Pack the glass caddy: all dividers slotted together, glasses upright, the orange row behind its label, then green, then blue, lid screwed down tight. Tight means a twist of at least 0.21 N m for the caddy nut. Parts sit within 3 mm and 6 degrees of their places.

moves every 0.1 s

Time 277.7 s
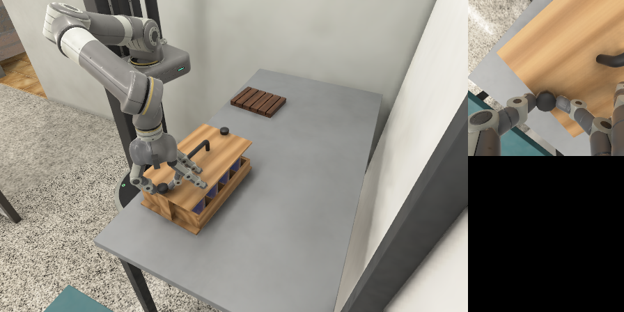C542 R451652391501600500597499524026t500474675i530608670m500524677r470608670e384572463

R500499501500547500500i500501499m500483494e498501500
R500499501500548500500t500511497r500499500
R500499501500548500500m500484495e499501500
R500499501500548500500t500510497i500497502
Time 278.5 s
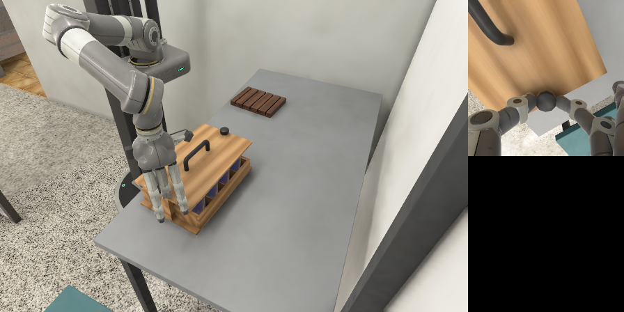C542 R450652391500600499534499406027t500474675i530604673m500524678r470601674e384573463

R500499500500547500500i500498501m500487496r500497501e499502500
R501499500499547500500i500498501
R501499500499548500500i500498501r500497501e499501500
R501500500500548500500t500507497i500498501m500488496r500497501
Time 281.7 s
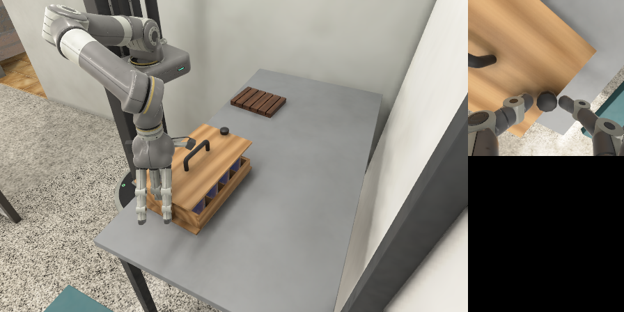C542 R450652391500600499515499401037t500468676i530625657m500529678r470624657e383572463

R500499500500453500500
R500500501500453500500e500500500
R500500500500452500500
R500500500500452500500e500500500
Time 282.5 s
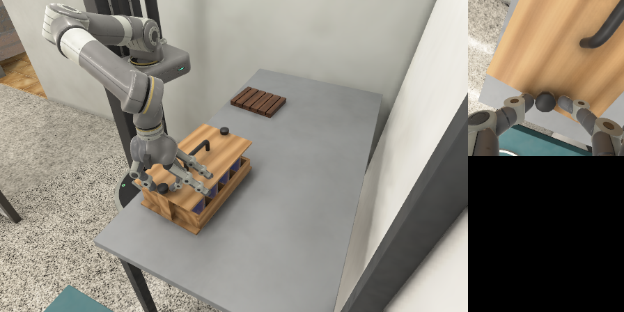C542 R451652391501600500600499506033t500471676i530625657m500527678r470624657e384572463

R500500500500465500500t500501500m500498500e500500500
R500500500500485500500t500507498i500497503m500490497r500497502
R501500500t500512496i500493506m500481493r500493506
Rt500514495i500493506m500479492r500493506
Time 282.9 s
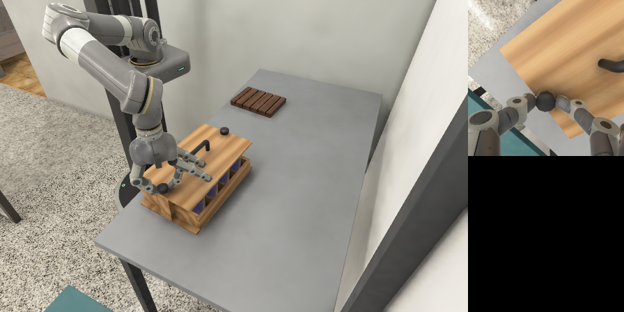C542 R451652391501600500593499537026t500474675i530622659m500523678r470621660e384572463

Rt500512496i500492506m500483494r500492506
R500499500500513500500t500511497i500492506r500492506
R500499500500532500500i500492506m500485495r500492506e499500501
R500499500500544500500t500510497i500492505r500492505
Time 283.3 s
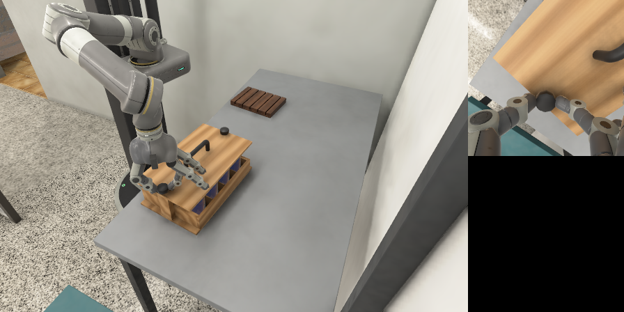C542 R451652391501600500599499514026t500474675i530612667m500523677r470612667e384572463

R500499500500548500500t500509497i500492505m500486495r500492505e499501500
R500499500500548500500i500492505m500487496r500493504
R500499501500547500500t500508497i500492505m500488496r500493504e499501500
R500499501500547500500t500508498r500494503
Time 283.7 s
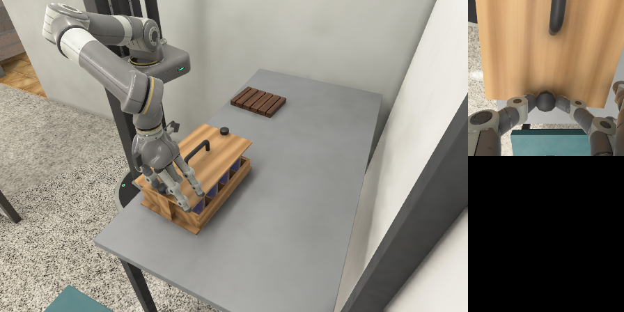C542 R451652391501600499588499452026t500474675i530604672m500523678r470604672e384572463

R499499501500547500500m500488496r500495502e498501500
R500499501500548500500t500507498i500499500m500489496r500496502
R500500501500547500500r500496502e499502500
R500500501500547500500t500506498i500499500m500489497
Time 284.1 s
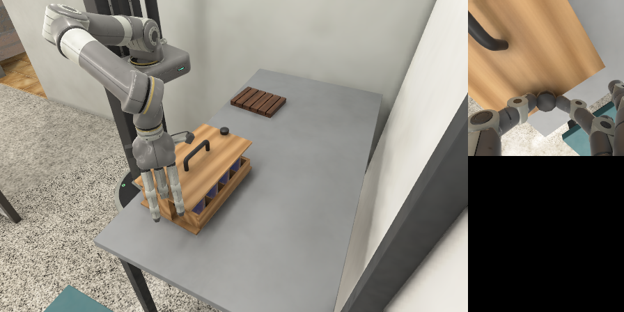C542 R451652391500600499525499403026t500474676i530599675m500524678r470597676e384573463

R499499500500547500500i500497501e499502500
R499499500500548500500
R500500500500548500500i500497501e499503499
R500499501500547500500i500498501
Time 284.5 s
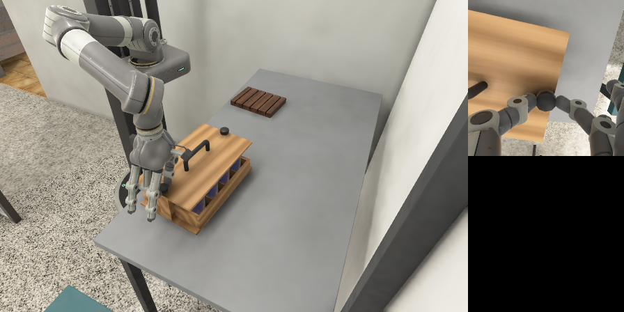C542 R450652391499600499453499412026t500474676i530596676m500524678r470595676e384573463

R500499501500547500500
R500499500500547500500m500490497e499502500
R500499500500547500500t500505498
R500500501500547500500
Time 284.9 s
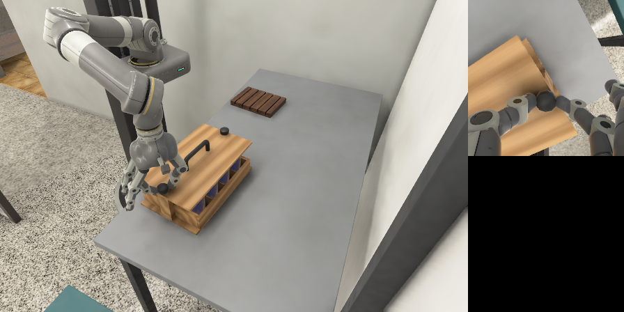C542 R450652391499600500406499465026t500474676i530595676m500524678r470595676e384574463

R500500501500547500500m500491497e498502500
R500500501500547500500
R500500500500536500500t500503500m500496499e498503500
R500500500500518500500t500500501m500501500
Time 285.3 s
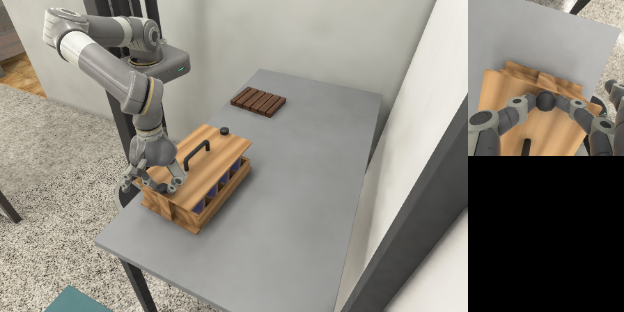C542 R450652391499600501404499529027t500473675i530595676m500524678r470595676e383575463

R500500500500495500500t500498500m500502500
R500500500500473500500t500497500m500503500
R500499501500462500500t500496499m500504500e499499501
R500499501500459500500m500503500
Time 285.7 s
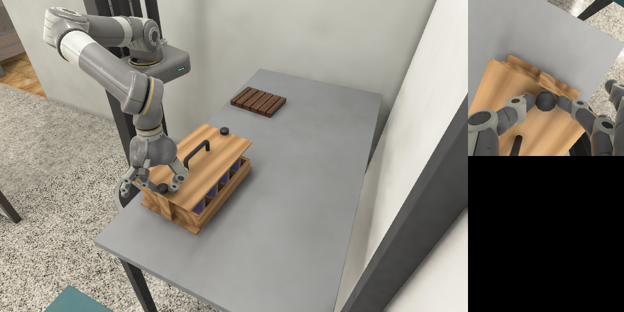C542 R450652391499600501400499500033t500471676i530595676m500527678r470595676e383574463

R499500500500459500500i500509496m500502500r500508496
R500499499500459500500t500500501i500524485m500499500r500523486e501499500
R501499500500459500500t500509501i500528481m500495500r500528481
R500500500500460500500t500510500
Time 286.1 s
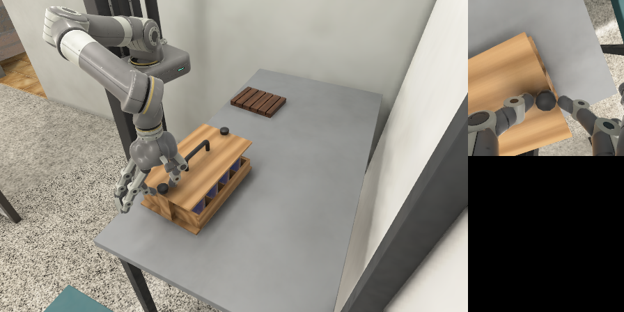C542 R450652391499600500415499447035t500469676i530610668m500528678r470610668e384573463

R500500500500471500500t500506500m500495500e499501500
R499500500500487500500t500502499m500499499
Rt500510496i500497502m500483494r500498502
R499500500t500520492i500493506m500471488r500493506
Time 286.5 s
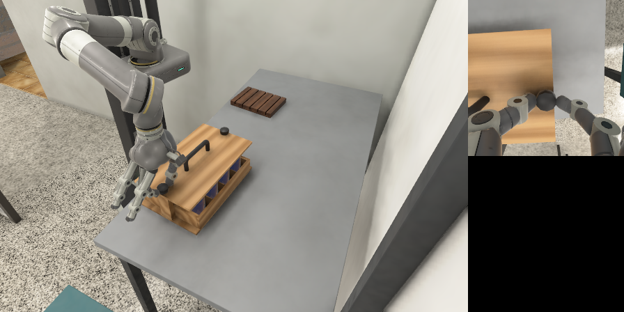C542 R450652391499600499439499421027t500474676i530623658m500525678r470624657e383573463

Rt500526489i500492506m500463483
R499500500500508500500i500492506r500492506
R500500501500518500500i500492506r500492506
R500500501500518500500i500492505r500492506
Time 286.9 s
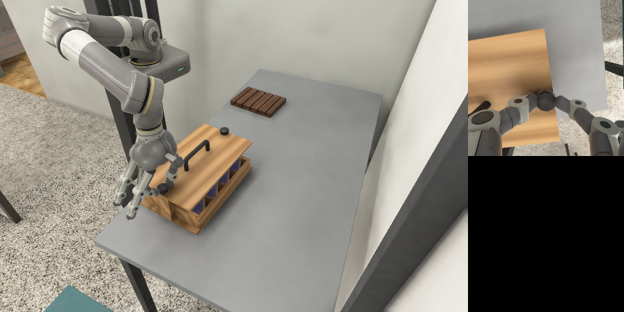C542 R450652391499600499429499430024t500475676i530614665m500523677r470614665e383573463

Ri500492505r500492505
Ri500492505r500492505
Ri500492505r500492505
Ri500492504r500492505
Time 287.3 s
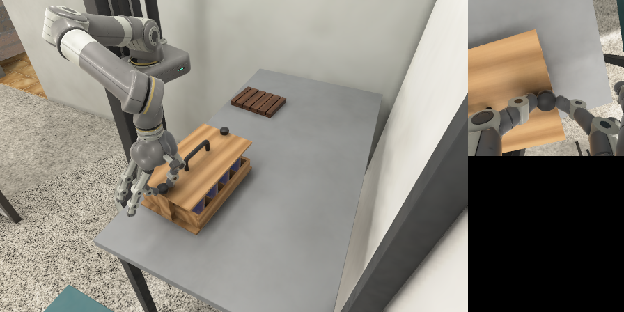C542 R450652391499600499424499435024t500475676i530604672m500523677r470605672e384573463

R499499500500508500500i500491504r500494503
R499499501500521500500e498502500
R500499501500528500500
R499499501500530500500i500498501r500497501
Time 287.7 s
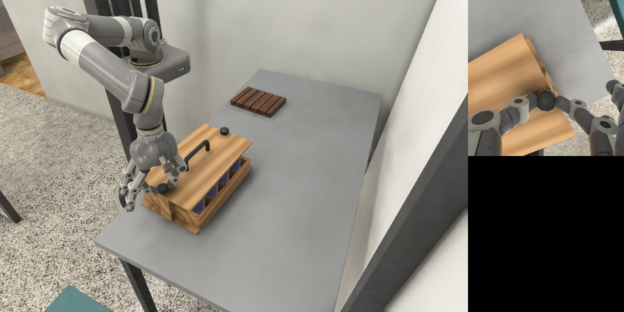C542 R450652391499600500410499456024t500475676i530596675m500523677r470598675e383574463

R500499501500530500500
R500499500500530500500e499503499
R500499500500530500500
R500499500500530499500
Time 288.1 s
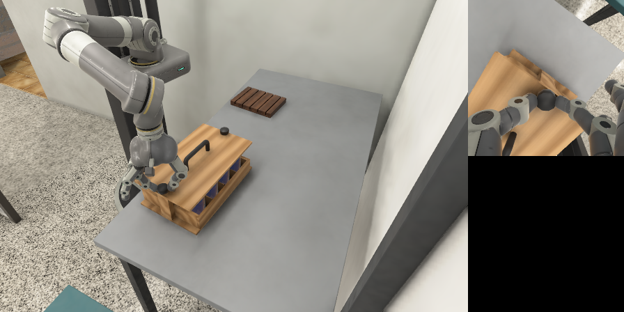C542 R450652391499600500400499500024t500475676i530594676m500523677r470596676e383574463

R500499500500530500500
R500499500500530500500e500503499
R500499500500523500500
hold
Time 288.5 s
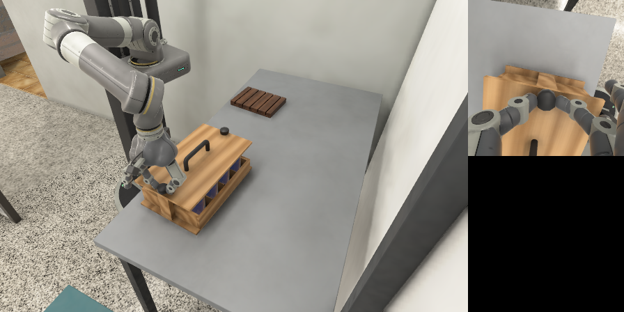C542 R450652391499600501408499539024t500475676i530594676m500523677r470596676e383575463

R500499500500503500500
hold
hold
R499499499500507500500
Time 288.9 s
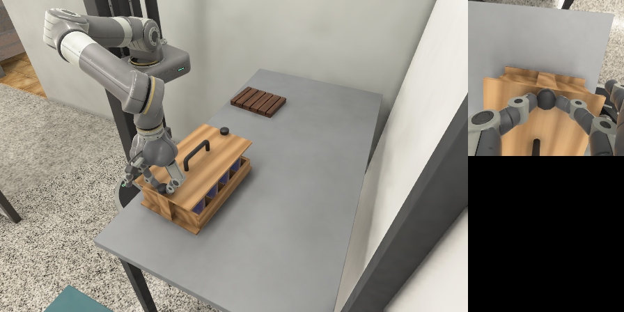C542 R450652392499600501409499541024t500475676i530594676m500523677r470596676e383575463

R499500499500516500500
R499500498499521500500
R499500498499523500500e498502500
R499500499500518500500
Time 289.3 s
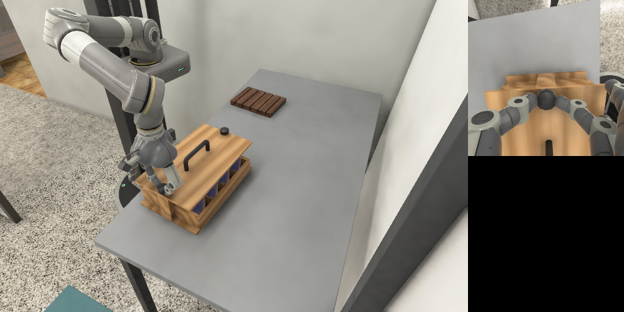C542 R450652391499600501424499565024t500475676i530594676m500523677r470596676e383575462

R500500500500509499500
hold
hold
hold
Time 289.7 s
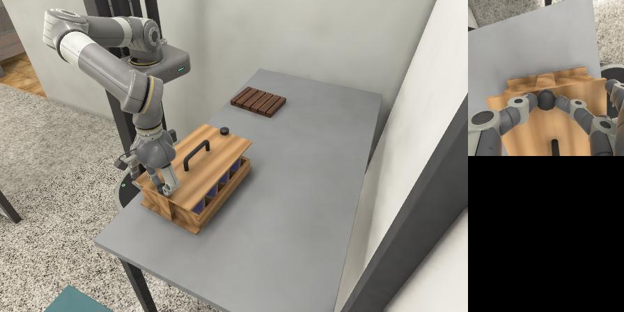C542 R450652391500600501428499570024t500475676i530594676m500523677r470596676e383575462

Rt500524490m500466484r500499501
R500502500t500512496m500483494r500499500
R500502500500498500500t500499500m500500501r500500499
R500502500500482500500t500498500m500501500r500501500
R500502500500464500500t500504499i500530481m500495499r500530481e499501500
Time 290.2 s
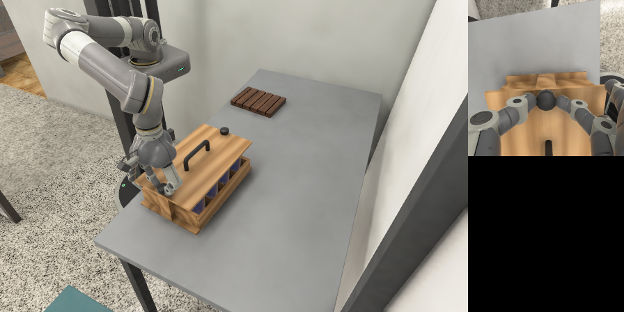C542 R450652391499600501416499555029t500473676i530596675m500525678r470598675e383575463

R500502501500456500500t500514496i500525486m500480493r500523486
R500501500500458500500t500523491i500511494m500467485r500509494
R500500500500475500500t500525490i500492505m500464483r500493505
R500499500500491500500i500492506
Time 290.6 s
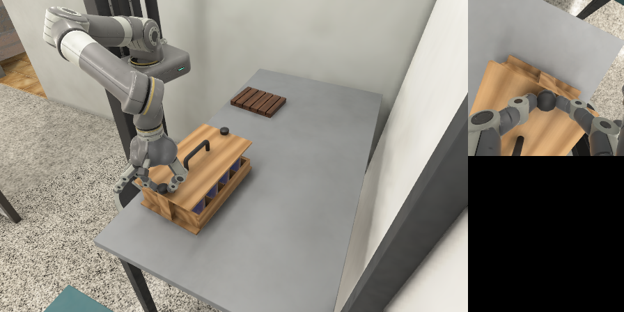C542 R450653391499600501400499510024t500475675i530611667m500523677r470612667e384574463

Ri500492505r500492505
Rt500524490i500492505r500492505
R500500500500501500500r500492505
R500500500500510500500i500493504r500492504e498504499
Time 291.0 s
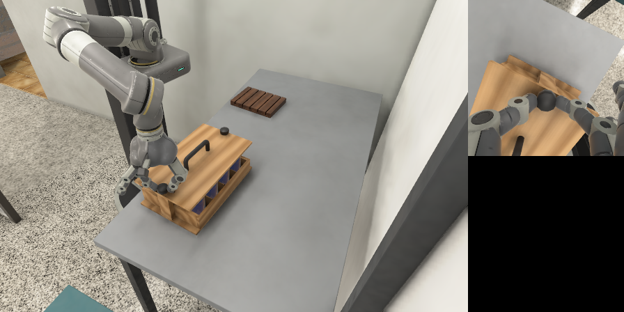C542 R450653391499600501401499513024t500475675i530603672m500523677r470603673e384574463

R500500500500519500500
R500500500500522500500
R500500501500523500500i500497501r500496502
R500500500500525500500e499502500
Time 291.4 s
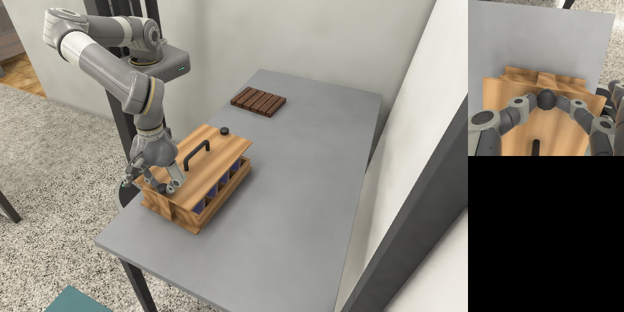C542 R451653392499600501411499545024t500476675i530598675m500523677r470597675e383574463

R499500499500524500500
R499500499500515500500i500497501
hold
hold
R498499499t500518493m500472488
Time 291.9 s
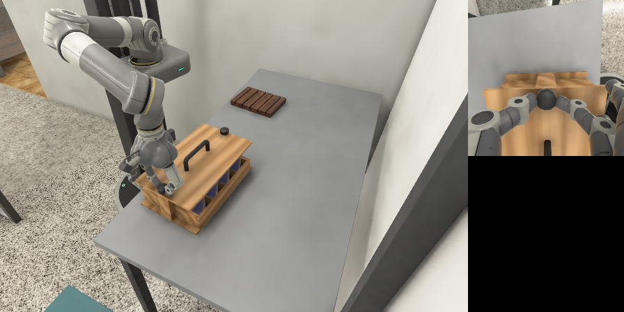C542 R451653392499600501419499559024t500476675i530595676m500523677r470595676e383575462

R498498498t500506498i500501500m500490497
Rt500499500m500501500
Rt500498500m500502500
Rt500497500m500502500
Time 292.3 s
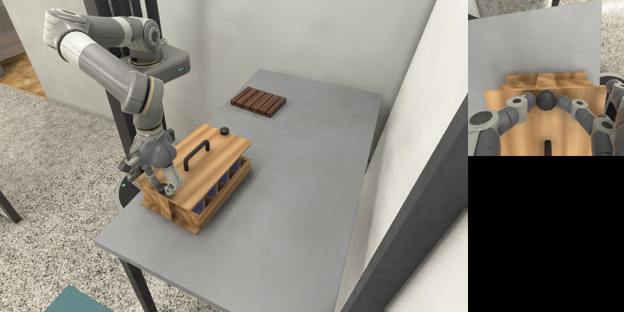C542 R450652391499600501420499560030t500473676i530596676m500526678r470595676e383575462

Rt500497500m500503500
Rt500492500i500514492m500508500r500515492
Ri500517490m500507500r500519489
Rt500498500i500516490m500501500r500518489
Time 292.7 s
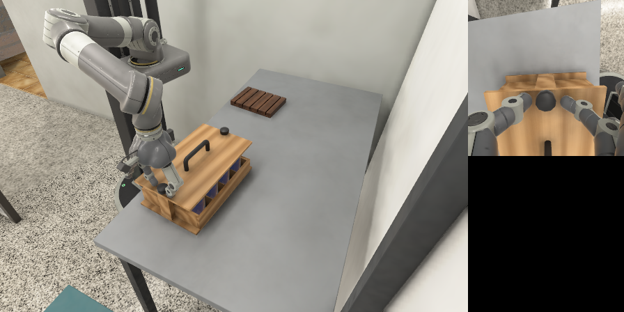C542 R450652391499600501420499560042t500467676i530607670m500532678r470607670e383575463

R499491500t500493500i500515489m500506500r500515489
R498479500t500486500i500512491m500513500r500512491
R497466496t500487500i500509493r500508493e504486505
R495458491e509484505
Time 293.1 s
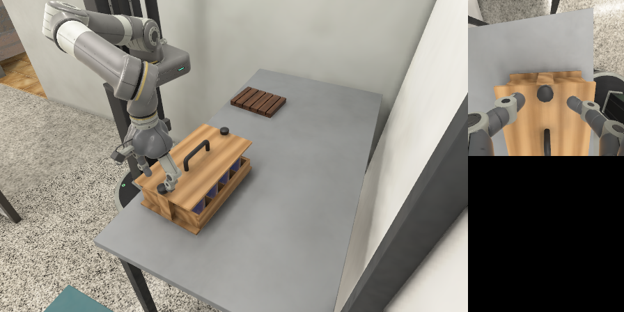C542 R449641390500600501420499560065t500455676i530623658m500544678r470623659e384571464

R494455488r500501499e514482505
R493455488i500501499r500503497e516483504
R494462490r500503497e515487503
R496475494r500505496
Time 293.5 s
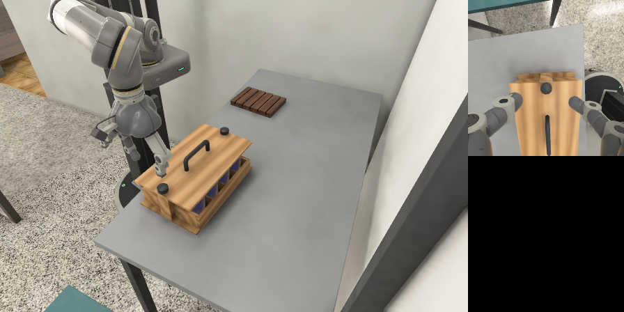C542 R446624385500600501420499560069t500453676i530624657m500545678r470620661e390564466

R498488497r500503497
hold
R500499500r500505496
Rr500503497
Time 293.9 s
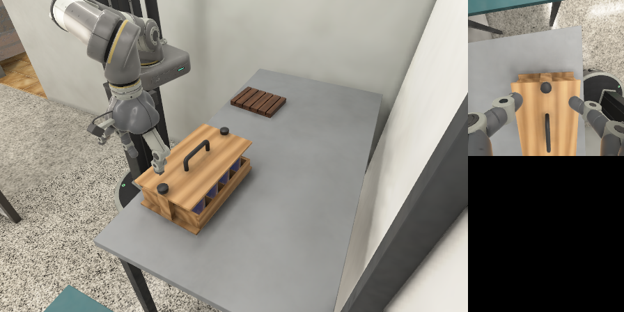C542 R446622385499600501420499560069t500453676i530625657m500545678r470621661e392562466

hold
Rr500505496
Rr500505496
hold
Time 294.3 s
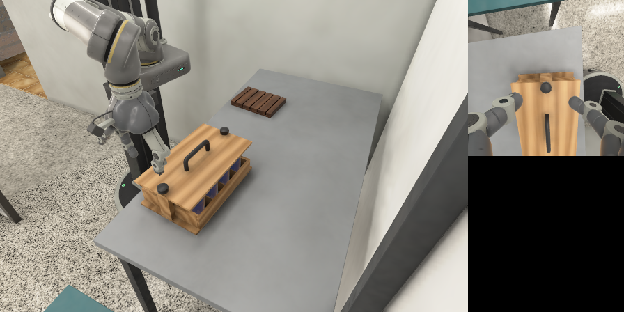C542 R446622385499600501420499560069t500453676i530625657m500545678r470623659e392562466

Rr500503497
hold
hold
hold
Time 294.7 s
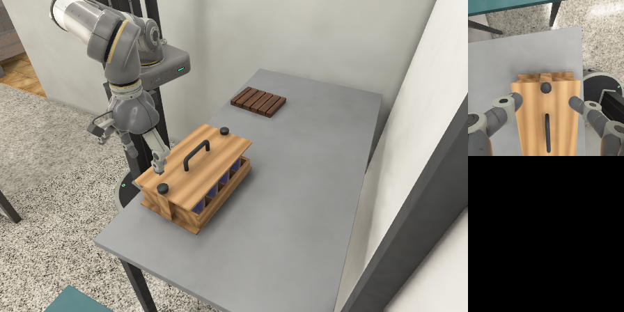C542 R446622385499600501420499560069t500453676i530625657m500545678r470625657e392562466

hold
hold
hold
hold
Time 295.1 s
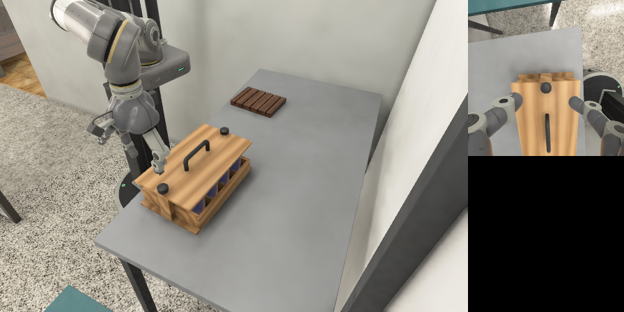C542 R446622385499600501420499560069t500453676i530625657m500545678r470625657e392562466

done
